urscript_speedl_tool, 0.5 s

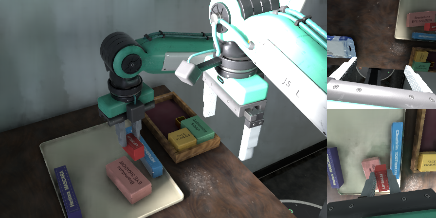R -76 514 574, 0 100 0, 80 0 60, 25. L 109 379 445, 0 100 0, -39 0 92, 110. Camera 620, 0 60 80, 100 0 0

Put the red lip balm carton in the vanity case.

speedl(in_tool([0.058, 0.180, 0.001, 0.00, 0.00, 0.15]), a=5) # right
rq_move(255) # right
speedl(in_tool([0.000, 0.001, 0.000, 0.00, 0.00, 0.00]), a=5) # left
rq_move(0) # left
